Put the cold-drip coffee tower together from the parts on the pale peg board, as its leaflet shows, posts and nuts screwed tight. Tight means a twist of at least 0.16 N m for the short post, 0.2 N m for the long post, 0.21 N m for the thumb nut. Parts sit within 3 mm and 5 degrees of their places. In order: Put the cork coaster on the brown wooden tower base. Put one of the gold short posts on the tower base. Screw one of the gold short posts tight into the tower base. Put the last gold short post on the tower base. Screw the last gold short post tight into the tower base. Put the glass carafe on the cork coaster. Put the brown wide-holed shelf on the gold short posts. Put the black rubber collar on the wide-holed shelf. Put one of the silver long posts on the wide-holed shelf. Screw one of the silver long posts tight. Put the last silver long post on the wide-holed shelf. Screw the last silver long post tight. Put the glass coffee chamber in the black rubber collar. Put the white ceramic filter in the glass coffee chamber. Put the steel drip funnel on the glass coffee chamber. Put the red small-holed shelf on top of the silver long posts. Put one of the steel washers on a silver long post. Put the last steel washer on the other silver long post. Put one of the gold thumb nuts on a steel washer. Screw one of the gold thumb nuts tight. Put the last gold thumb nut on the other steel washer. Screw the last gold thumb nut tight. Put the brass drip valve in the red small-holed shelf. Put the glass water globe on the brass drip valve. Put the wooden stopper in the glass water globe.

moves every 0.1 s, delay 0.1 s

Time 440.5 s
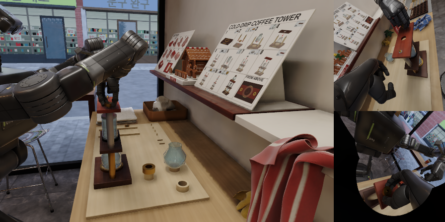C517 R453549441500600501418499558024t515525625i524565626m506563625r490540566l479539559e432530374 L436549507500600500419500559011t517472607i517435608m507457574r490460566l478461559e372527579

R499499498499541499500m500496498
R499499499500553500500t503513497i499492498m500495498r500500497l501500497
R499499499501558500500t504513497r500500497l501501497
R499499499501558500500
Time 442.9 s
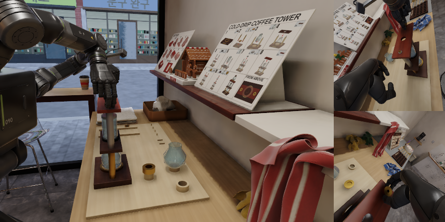C517 R452549439499600499548499412022t516527624i524564626m506564625r490543556l478541551e413489389 L436549507501600500419500559011t517472607i517435608m507457574r490460566l478461559e372527579

R501499500501484500500t499499500i501500500m501501500
R501499500501468500500t499499500i501501500m500502500e496498474
R500499500500452500500t499498500i500502500m500502500
R499499499500443500500t500498500i500503500m500502500
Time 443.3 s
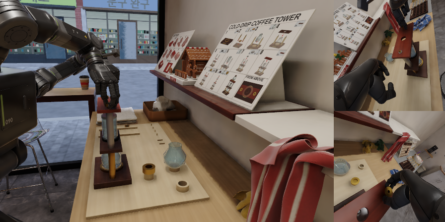C517 R453549440500600499581500442027t515524624i525566626m506566625r491543556l478541551e412489379 L436549507500600500419500559011t517472607i517435608m507457574r490460566l478461559e372527579

R499499499501443500500t500495500i500506500m500505500r500499501l500500501e499516445
R499499499501442500500t500496500i500507500m500507500r499498504l500500503
R499499500501443500500t500498500i499505500m500505500l500499503
R499500500500444500500m500502500r500497504l501498505e503535457
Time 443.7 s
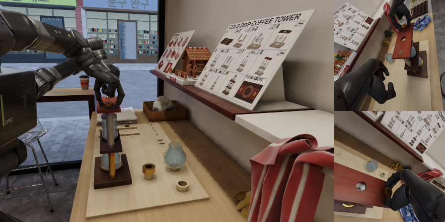C517 R453549440500600499597500522038t515520624i524573626m506573626r490541560l478541553e413499357 L436549507501600500419500559011t517472607i517435608m507457574r490460566l478461559e372527579

R500500499501446500500r500499505l500499503
R500499500501448500500l500500503
R500499499501450500500r500501503l500500502e519553489
R499499499501449500500e527563504
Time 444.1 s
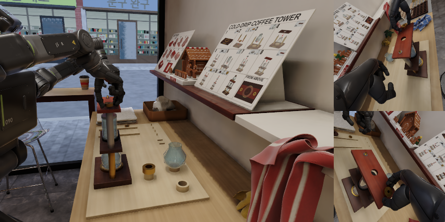C517 R453549440501600499555500584038t515520624i524573626m506573626r490540564l478540558e417516347 L436549507501600500419501559011t517472607i517435608m507457574r490460566l478461559e372527579

R500500498501447501500r500500502l501500501
R500499499500445501500t500505500i500494500m500495500r500500501l501499502
R498500500500443500500
R498499500500442500500t500505500i500494500m500494500
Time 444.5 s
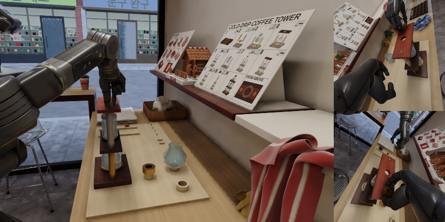C517 R454549440501600500478500598030t515524624i524569626m506569626r490540566l479539560e427532357 L436549507500600500419500559011t517472607i517435608m507457574r490460566l478461559e372527579

R498499499500442500500t500504500i500494500m500494500
R498499499500447500500t500499500i500494500m500494500e513495547
R498499499500463500500i500499500m500494500e506488532
R499499498499481500500t500505499i500497499m500499499e501488516
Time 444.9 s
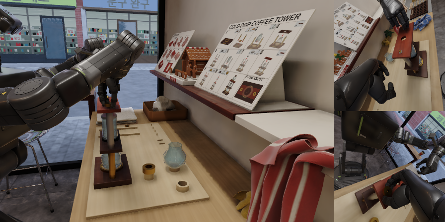C517 R453549441500600502419499559025t515524625i524565626m506563626r490540566l479539560e432531374 L436549507500600500419500559011t517472607i517435608m507457574r490460566l478461559e372527579

R499499497499500500500t500510498i499495498m500498498r500501498l500501498
R499500497499519500500t501512498i499492498m500496498r500500497l501500497
R499500498500539500500t501512498i499492498m500495498r500500497l501500497e491498464
R499499498500553500500t503511498m500494498r500500497l501500497e487500455
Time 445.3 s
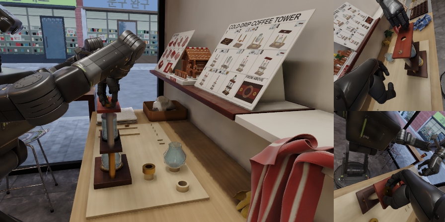C517 R453549441500600500435500576023t513526624i524565626m506563625r490540563l479539557e430530367 L436549507500600500419500559011t517472607i517435608m507457574r490460566l478461559e372527579

R499499498500558500500r500500497
R499499499500558500500r500500497l500500498
R499499499501558499500t504511498r500500497l500500498
R499499499501556499500e479474475
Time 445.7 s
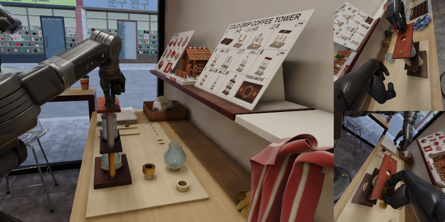C517 R454549440501600499513501599022t513527625i524564626m507563625r491540560l479539554e423527350 L436549507500600500419500559011t517472607i517435608m507457574r490460566l478461559e372527579

R498499499501554500500t504511497r500501497l500501498
R498499500501553500500
R498499500501553499500
R498499501500553499500t505511497m499495498r499501499l500501499e495464520
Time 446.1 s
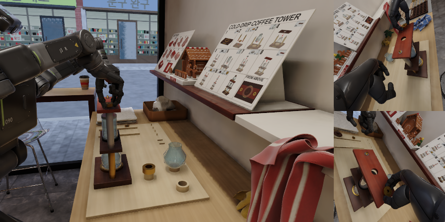C517 R454549439500600499579501561022t514526624i524564626m507563625r491541557l479540552e417514348 L436549507500600500419500559011t517472607i517435608m507457574r490460566l478461559e372527579

R499499501500554499500
R499499501500557499500e500464543
R499499501500558499500r500502499l500501499e498463551
R499499501500559499500
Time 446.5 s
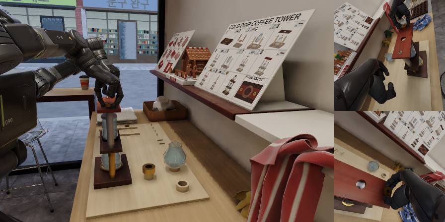C517 R453549439499600499599501485023t514526624i524564626m506562625r490542556l478541551e416499364 L436549507501600500419500559011t517472607i517435608m507457574r490460566l478461559e372527579

R499499501500558499500e500479556
R499500501500557500500e494479556
R500499501499545499500e489481546
R500499501499530499500e489486533
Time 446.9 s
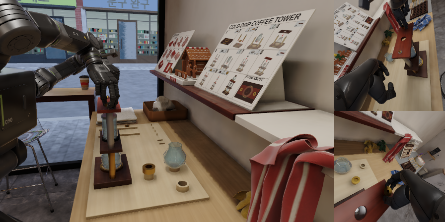C517 R452549439499600499560500420022t514526624i524564626m506563625r490543556l478542551e414490385 L436549507500600500419500559011t517472607i517435608m507457574r490460566l478461559e372527579

R500499501500516499500
hold
hold
hold
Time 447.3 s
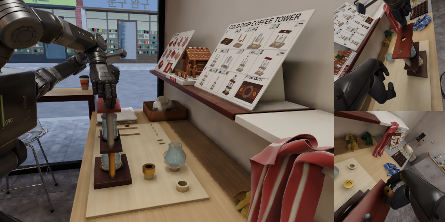C517 R452549439499600499548499412022t514526624i524565626m506563625r490543556l478542551e413488390 L436549507501600500419500559011t517472607i517435608m507457574r490460566l478461559e372527579

R501499500501492500500t505510498m500496499
R502499500501482500500t502504499i499497499m500498499
R502499500501466499500t499500500i500501500m500501500e496497473
R501499501501451499500t499499500
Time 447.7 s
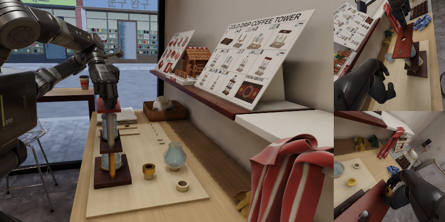C517 R453549439499600499570500428024t515525624i524565626m505564625r490543556l478542551e412488383 L436549507501600500419500559011t517472607i517435608m507457574r490460566l478461559e372527579

R500499500501444500500t499499500i500503500m500502500
R500499499501442500500t499498500i500503500m500502500e500518446
R499499499500442500500t499496500i500505500m500504500
R499499500500442500500t500494500i500507500m500507500r500499502l500499501
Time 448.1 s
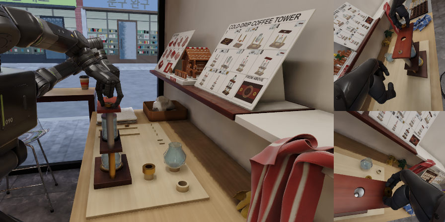C517 R453549439500600499600500504031t514522624i524568626m505567625r490543556l478542551e412495361 L436549507501600500419500559011t517472607i517435608m507457574r490460566l478461559e372527579

R499500500501446500500t501496500i500505500r500498506l501498505e503535459
R499500499501449500500t501500500m501503500r500499505l500498504
R499499500501450500500r500497504l501498506e511542478
R500499500501450500500r500498504e522556491
